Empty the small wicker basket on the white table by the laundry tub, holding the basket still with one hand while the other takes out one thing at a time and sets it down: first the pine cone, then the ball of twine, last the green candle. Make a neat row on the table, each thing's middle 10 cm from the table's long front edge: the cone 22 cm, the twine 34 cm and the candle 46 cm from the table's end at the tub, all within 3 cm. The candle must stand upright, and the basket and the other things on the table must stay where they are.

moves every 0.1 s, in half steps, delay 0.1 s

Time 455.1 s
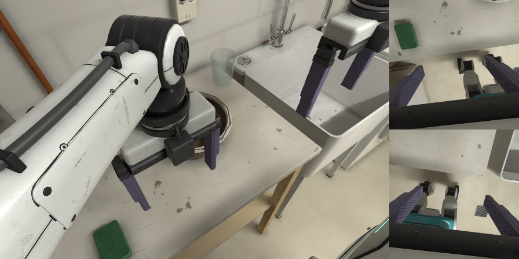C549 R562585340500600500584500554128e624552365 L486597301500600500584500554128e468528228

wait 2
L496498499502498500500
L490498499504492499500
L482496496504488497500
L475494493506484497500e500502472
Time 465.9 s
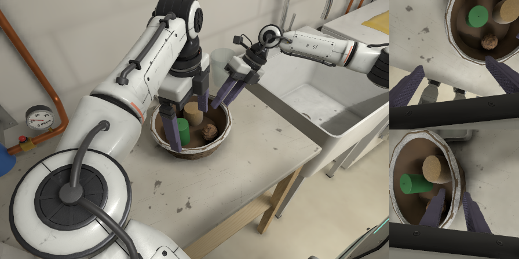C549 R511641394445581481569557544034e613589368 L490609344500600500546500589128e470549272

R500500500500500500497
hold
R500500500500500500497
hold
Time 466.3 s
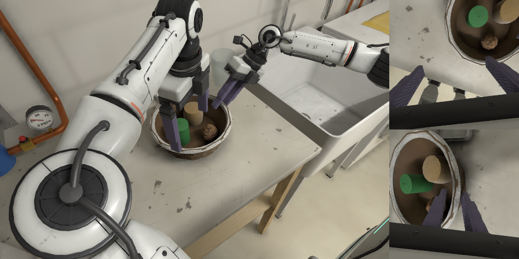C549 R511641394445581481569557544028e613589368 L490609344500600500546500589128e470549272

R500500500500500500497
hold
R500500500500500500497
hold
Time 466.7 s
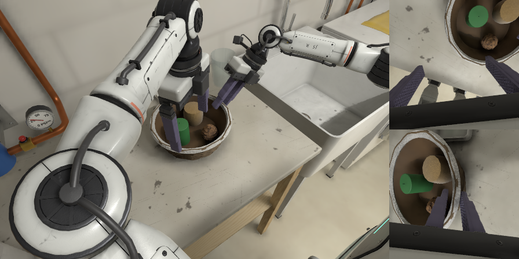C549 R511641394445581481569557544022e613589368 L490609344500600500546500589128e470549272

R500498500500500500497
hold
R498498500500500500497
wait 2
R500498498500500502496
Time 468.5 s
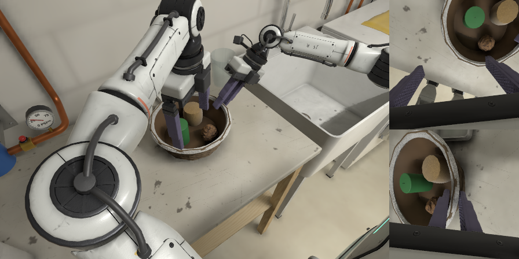C549 R511641394445581481569558544019e613589368 L492610349500600500544500590115e474551277

L520518545500494500491
L519522543500494500500
L517526541502494500490
L515528538502494500500e530512530
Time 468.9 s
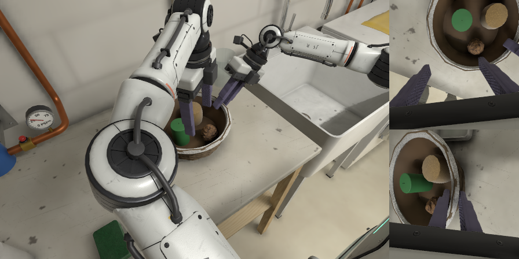C549 R511641394445581481569558544019e613589368 L496614357500600499540500591100e480554284

L515530536502492500491
L514530534502492500500
L512532530500494502495
L512534530500496502500
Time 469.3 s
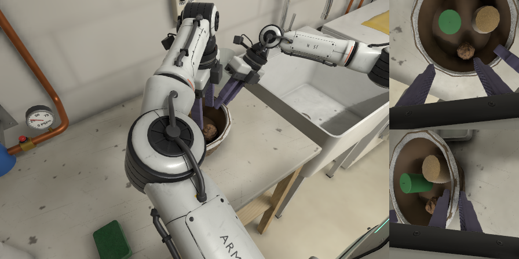C549 R511641394444581481569558544019e613589368 L499621365501600500535500594081e487558291

R500500500 L512536528502496500500
L509536521
L506536517502498500497
L504528513500498500500
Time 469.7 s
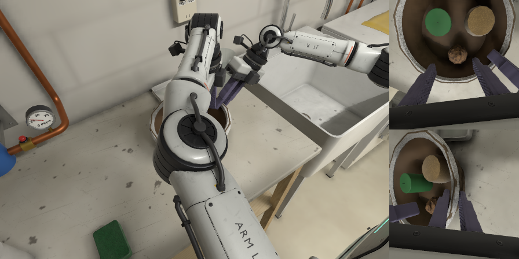C549 R511641394444581481569558544019e613589368 L502628371500600500532500595076e494563296

L503516508
L502508502
hold
hold
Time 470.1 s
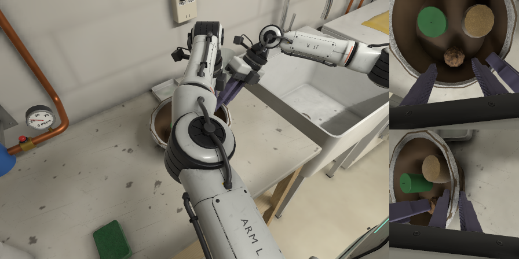C549 R511641394444581481569558544019e613589368 L503633373500600500532500595073e496566298

hold
L500502500
L500506500
L500508500
L500510500
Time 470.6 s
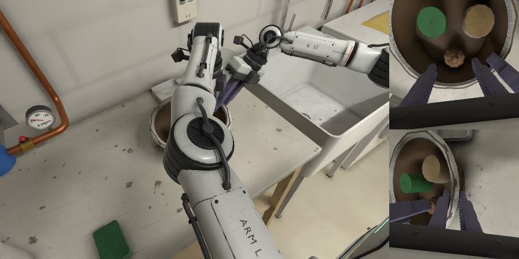C549 R511641394444581481569558544019e613589368 L503634373500600500532500595073e496567298

L500512500
L500512500
L500512500
L500510500
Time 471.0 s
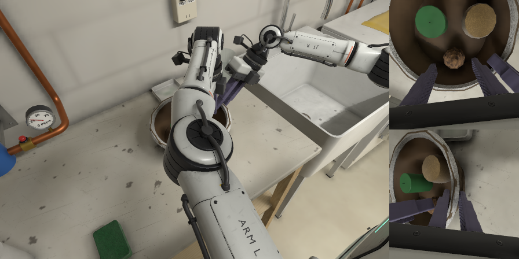C549 R511641394444581481569558544019e613589368 L503636373500600500532500595073e496568298

L500510500
L500510500
L500512500
L500512500
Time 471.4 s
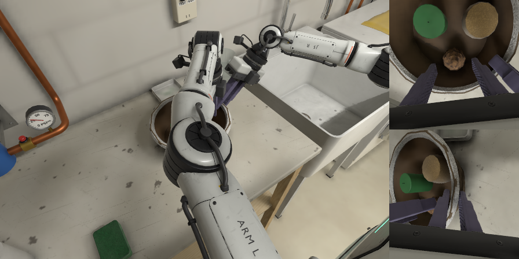C549 R511641394444581481569558544019e613589368 L503638373500600500532500595073e495569298

L500510500
L500510500
L500512500
L500512500
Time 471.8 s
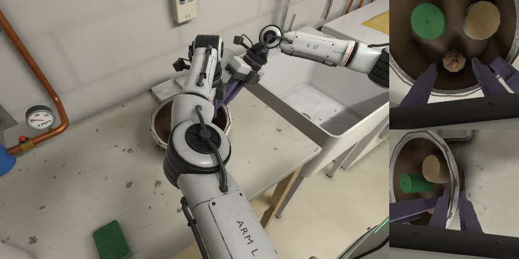C549 R511641394444581481569558544019e613589368 L503641373500600500532500595073e495571298

L500510500
L500510500
L500510500
L500510500
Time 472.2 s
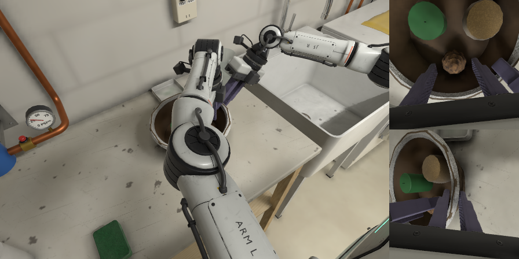C549 R511641394444581481569558544019e613589368 L503643373500600500532500595073e495572298

L500512500e500500498
L500512500e500500498
L502510500
L500510500
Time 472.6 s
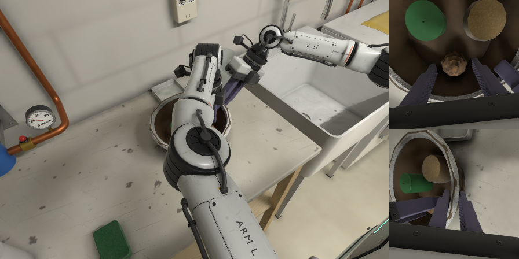C549 R511641394444581481569558544019e613589368 L503646373500600500532500595073e495572298

L500510500
L500510500
L500510500
L500510500
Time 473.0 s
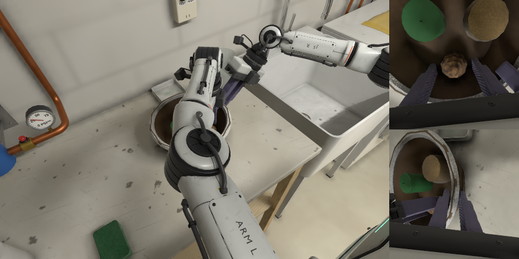C549 R511641394444581481569558544019e613589368 L503648373500600500532500595073e495574299

L500512500
L500512500
L500510500
L500510500
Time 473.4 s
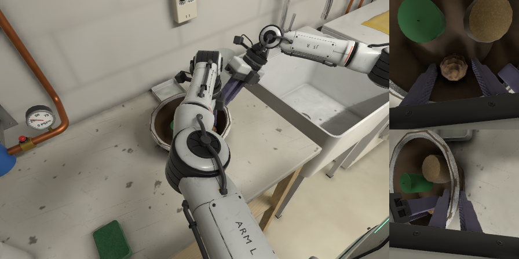C549 R511641394444581481569558544019e613589368 L503651373500600500532500595073e495575299

L500510500
L498506502
L498502502
L500500500
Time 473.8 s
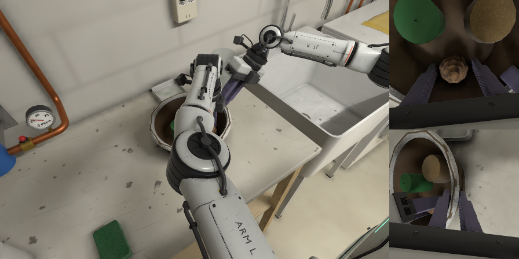C549 R511641394444581481569558544019e613589368 L502653373500600500532500595073e496577299

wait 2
L500500500500500500497
L500500500500500500497
hold
L500500500500500500497
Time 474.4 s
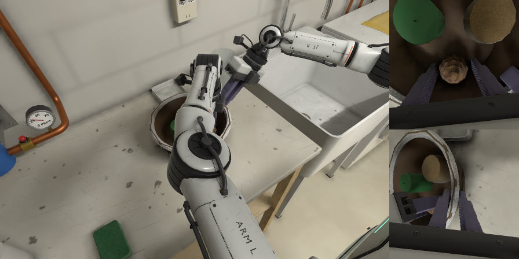C549 R511641394444581481569558544019e613589368 L503653373500600500532500595070e496577299

hold
L500500500500500500497
hold
L500500498500500500497
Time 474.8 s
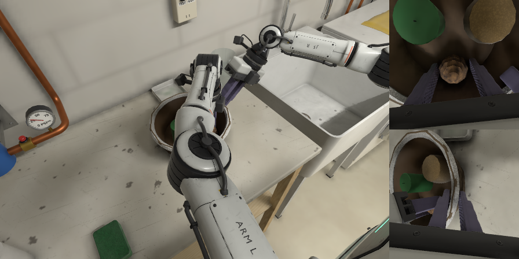C549 R511641394444581481569558544019e613589368 L503653373500600500532500595064e496577299

hold
L498498500500500500497
hold
L500500500500500500497
